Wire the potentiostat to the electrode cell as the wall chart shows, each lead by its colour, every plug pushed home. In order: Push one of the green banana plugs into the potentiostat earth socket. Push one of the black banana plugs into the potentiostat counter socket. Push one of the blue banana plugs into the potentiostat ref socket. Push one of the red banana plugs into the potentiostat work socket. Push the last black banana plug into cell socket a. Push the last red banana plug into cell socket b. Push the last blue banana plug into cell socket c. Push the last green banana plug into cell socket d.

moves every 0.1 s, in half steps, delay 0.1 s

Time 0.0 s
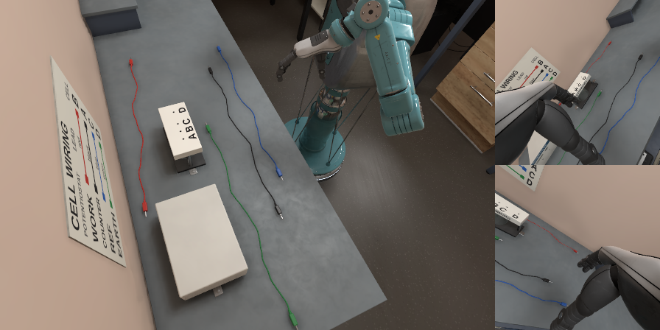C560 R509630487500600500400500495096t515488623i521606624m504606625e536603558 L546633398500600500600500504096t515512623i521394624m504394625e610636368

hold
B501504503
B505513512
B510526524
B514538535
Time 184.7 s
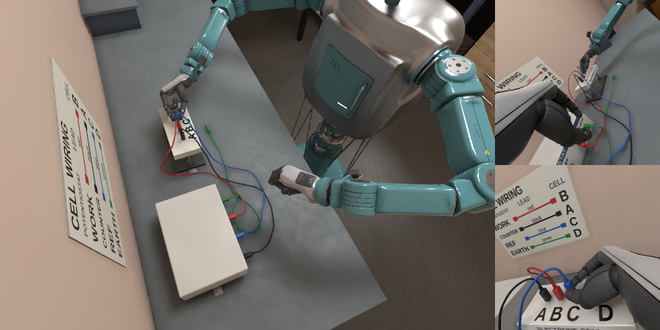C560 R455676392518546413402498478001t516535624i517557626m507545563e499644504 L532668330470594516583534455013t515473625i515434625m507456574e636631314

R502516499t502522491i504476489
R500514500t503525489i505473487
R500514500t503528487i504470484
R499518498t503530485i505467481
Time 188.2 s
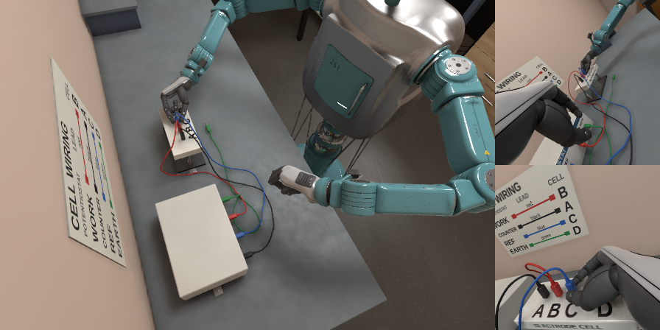C560 R455678392518546413402498478004t514533623i516560626m507545563e499645504 L532668330470594516583534455013t515473625i515434625m507456574e636631314

Ri499509499m500497505
Rt500497501i499505500m500499507
Rt500500501
Rm500500503
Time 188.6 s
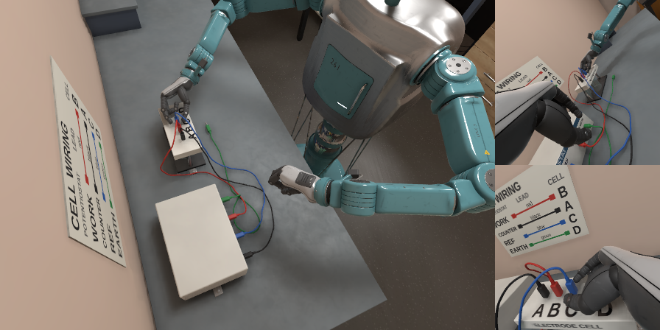C560 R455678392518546413402498478013t515527624i515568625m507542569e499645504 L532668330470594516583534455013t515473625i515434625m507456574e636631314

Rm500500502
Rm500500502
Rm500500502
Rm500500502
R498496507i500499500
R493490520m500501501
R494480535503498500500m499501501
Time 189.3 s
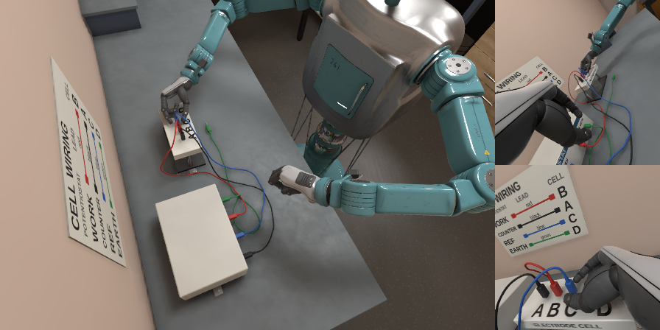C560 R455678392518546413402498478012t515527624i515567625m507542572e499645504 L532668330470594516583534455013t515473625i515434625m507456574e636631314

R498472547507498502500
R501460554514498505500m500501501
R506456561519498505500
R510460556525498506500
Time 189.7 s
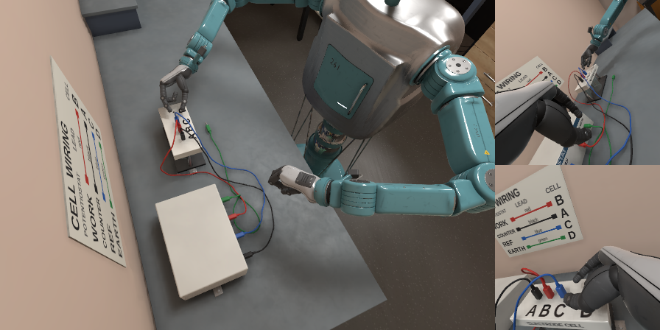C560 R454672402518551416403497478012t515527624i515567625m506543573e500636512 L532668330470594516583534455013t515473625i515434625m507456574e636631314

R513478543528498507500
R519490531529496508500
R524498525529496508500
R530500520529498508500
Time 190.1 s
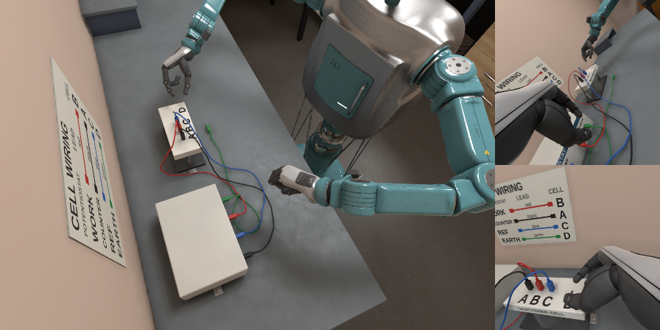C560 R457667412516567427403497476013t515527624i515567625m507544574e501626519 L532668330470594516583534455013t515473625i515434625m507456574e636631314

R535504516529498508500
R537506512526498508500
R537508509526498508500
R536506508529498508500
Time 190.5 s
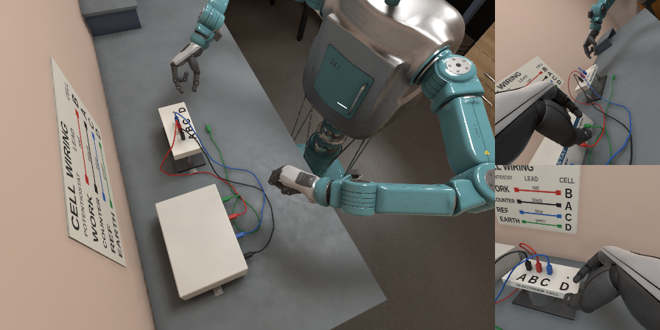C560 R463669416512581442404496474013t515527624i515567625m507544574e502624521 L532668330470594516583534455013t515473625i515434625m507456574e636631314

R534506504529496508500
R528508501527496509500
R523510500526498508500
R519510495528498507500
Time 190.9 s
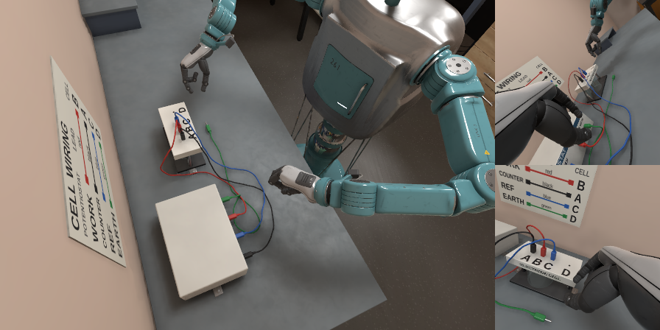C560 R470671418508591460404495471013t515527624i515567625m507544574e500622517 L532668330470594516583534455013t515473625i515434625m507456574e636631314

R517510492529498508500
R517514492529498508500
R516516491527498509500
R514518489527498509500
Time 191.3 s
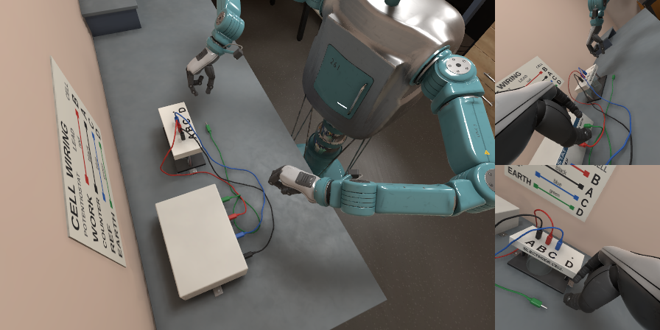C560 R474673418503598479405496469013t515527624i515567625m507544574e498620509 L532668330470594516583534455013t515473625i515434625m507456574e636631314

R515520486529498508500
R513522487528498507500
R512524486526498508500
R509528486527498509500
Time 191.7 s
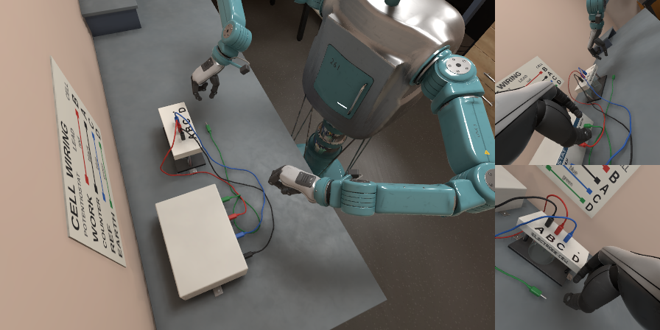C560 R477677416497600499406497467013t515527624i515567625m507544574e495619498 L532668330470594516583534455013t515473625i515434625m507456574e636631314

R509530483529498508500
R507530482528498507500
R504532482526498508500
R501536482524498509500
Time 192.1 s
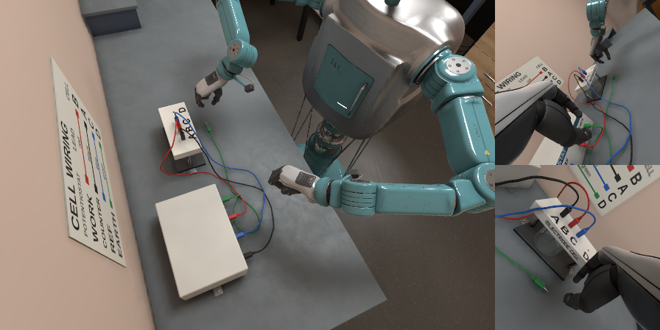C560 R478683414491598519406498465013t515527624i515567625m507544574e494619484 L532668330470594516583534455013t515473625i515434625m507456574e636631314

R500542477523498507500
R499544473520498507500
R500540470518498507500
R499536476515498506500
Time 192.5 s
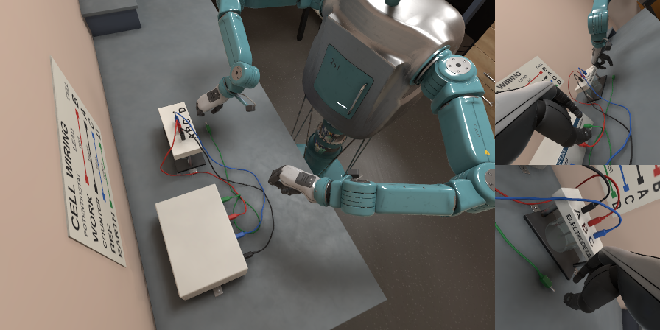C560 R478692410486593535407499463013t515527624i515567625m507544574e496622470 L532668330470594516583534455013t515473625i515434625m507456574e636631314

R497530480512498503500
R499522486508498501500
R500510493
hold
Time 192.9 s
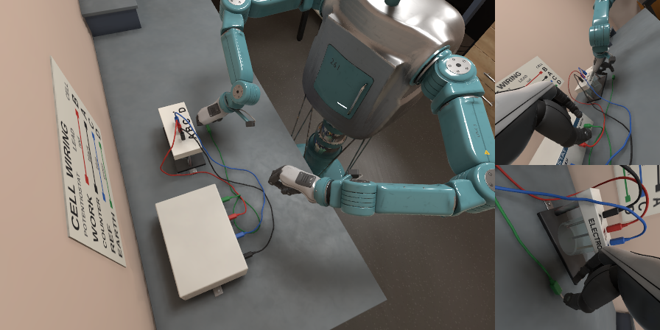C560 R477698405483588543407501462013t515527624i515567625m507544574e499626461 L532668330470594516583534455013t515473625i515434625m507456574e636631314

hold
R499516498
R498532497
R498536497
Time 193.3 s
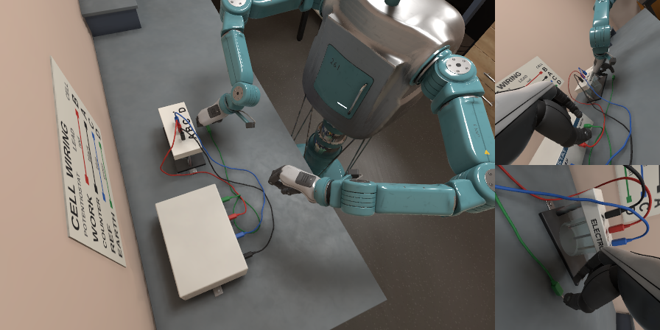C560 R477699405483588543407501462013t515527624i515567625m507544574e499627461 L532668330470594516583534455013t515473625i515434625m507456574e636631314

R498528497
R500522500
R500516500
hold
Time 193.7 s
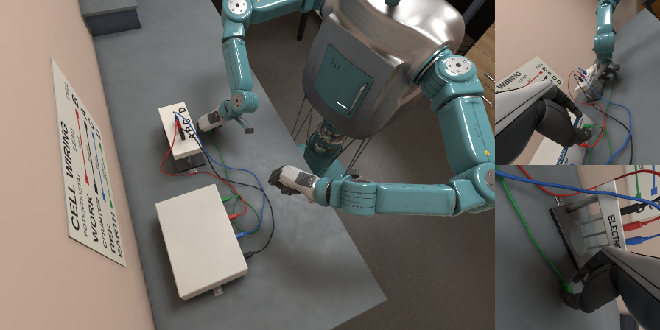C560 R477706405483588544407501462013t515527624i515567625m507544574e500631459 L532668330470594516583534455013t515473625i515434625m507456574e636631314

hold
hold
Rt500504500i500495500
hold
Rt500504500i500495500
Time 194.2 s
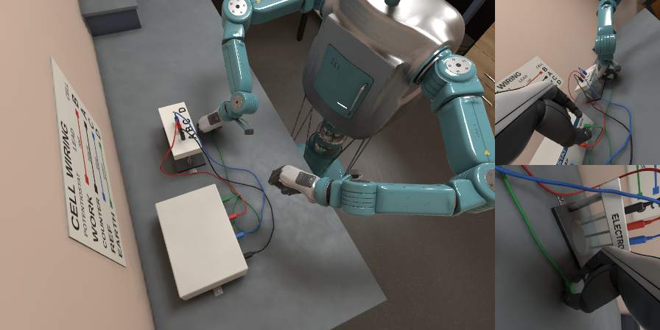C560 R477707405483588543407500462011t515528624i515566625m507544574e500631459 L532668330470594516583534455013t515473625i515434625m507456574e636631314

Rt500504500i501494500
Rt500504500i501494500
Rt500504500i501494500
Rt500502500i501493500
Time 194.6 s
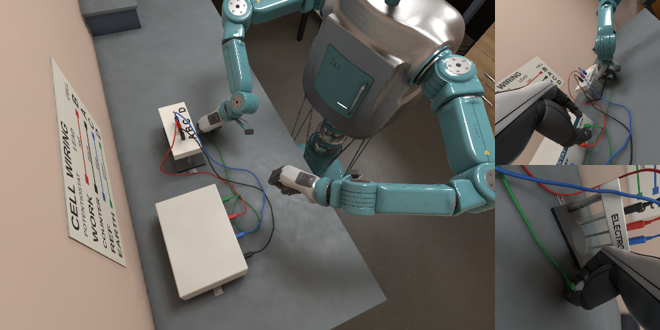C560 R477706405483588543407500462003t515533624i516560626m507544574e500631459 L532668330470594516583534455013t515473625i515434625m507456574e636631314

R501494502t501511496i502487495m500500499
R502478503t503524490i505475488m500500497
R504460502t504530487i506472485
R504450502t503522491i504480490m500500497
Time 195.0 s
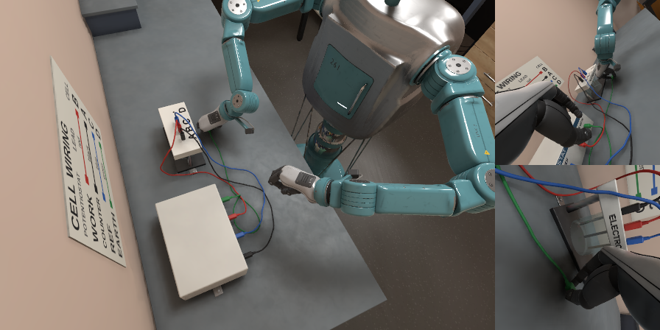C560 R477705405483588543408500462001t515534624i516556626m507544573e500630460 L532668330470594516583534455013t515473625i515434625m507456574e636631314

R504446505494502499500t502515495i503486494m500500497
R503442508485502497500m500500497
R501444514477502493500m500500497
R500448520474502489500m500500497
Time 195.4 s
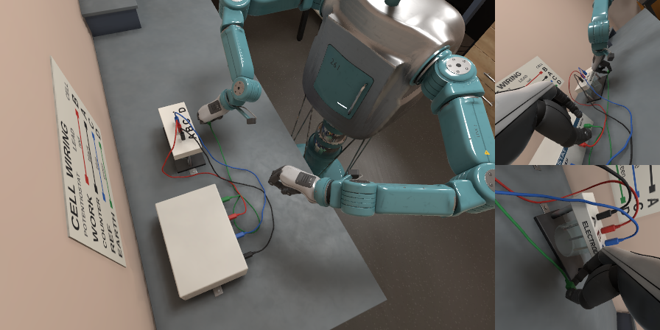C560 R478693406483591539407499463000t515535624i517557626m507544569e498624464 L532668330470594516583534455013t515473625i515434625m507456574e636631314

R500450523473504491500t502517494i502481492m500500497
R500454520473504491500t503521492i503478490m500500497
R499460518473502491500t503520493i503480491m500500497
R497466515473502491500t502514495i503485494
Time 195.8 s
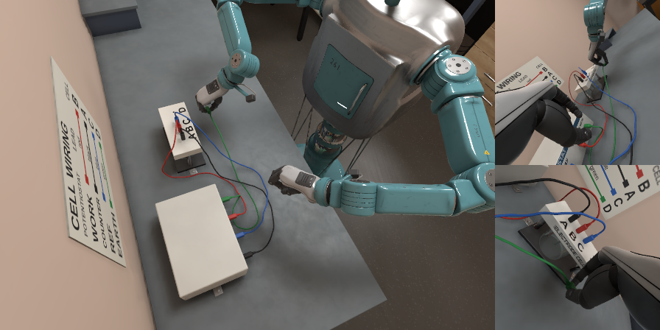C560 R478683409490597520406498465000t515535624i516557625m507544565e495619479 L532668330470594516583534455013t515473625i515434625m507456574e636631314

R494470512473502491500m500501498
R491472512473502491500
R490474510473502491500
R489474511471504492500
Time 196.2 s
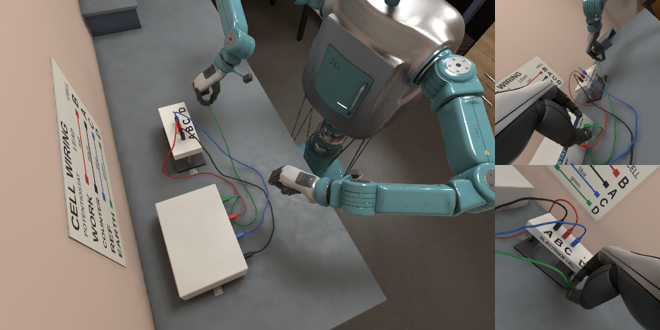C560 R478676411497600501406497466001t515535624i517557625m507545563e495618492 L532668330470594516583534455013t515473625i515434625m507456574e636631314

R489476511471504492500
R486478511473502491500
R484480509473502491500
R485482507471502492500
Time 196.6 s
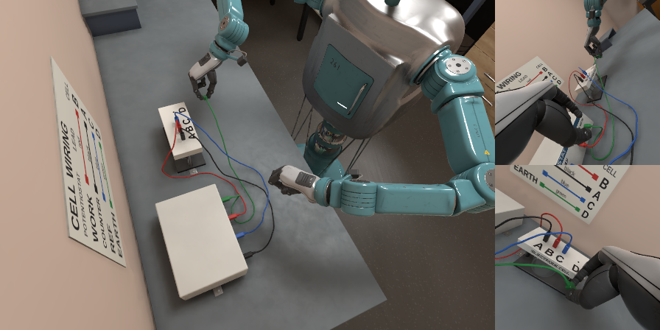C560 R475671413503598480405497469001t515535624i517557625m507545563e496619503 L532668330470594516583534455013t515473625i515434625m507456574e636631314

R485486507471502492500
R484490505473502491500
R482492503473502491500
R481492502471502492500
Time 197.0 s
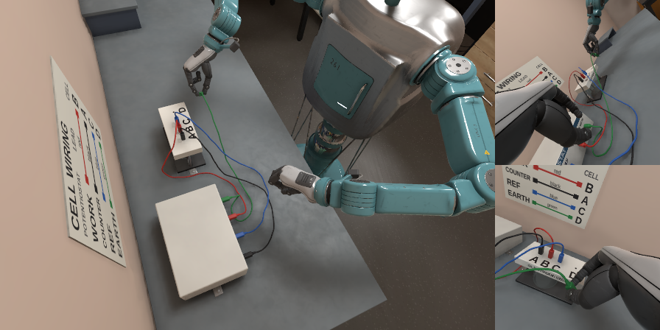C560 R472668413509592461404497471001t515535624i517557625m507545563e499622512 L532668330470594516583534455013t515473625i515434625m507456574e636631314

R480492503471502492500
R478492501471502492500
R475494497473504491500
R474494492473504491500
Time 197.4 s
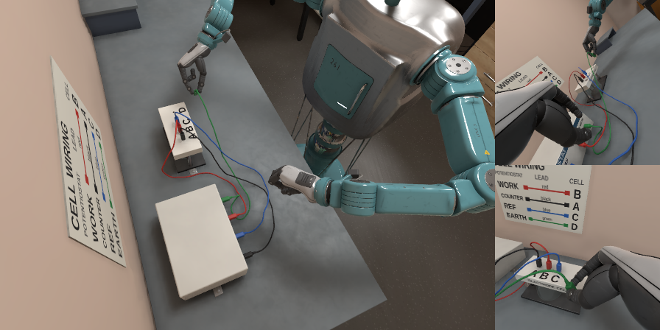C560 R468666413513581443404497473001t515535624i517557625m507545563e501625519 L532668330470594516583534455013t515473625i515434625m507456574e636631314

R472496493471502492500
R472498493471502492500
R468500492471502492500t503515495
R467502487474502492500
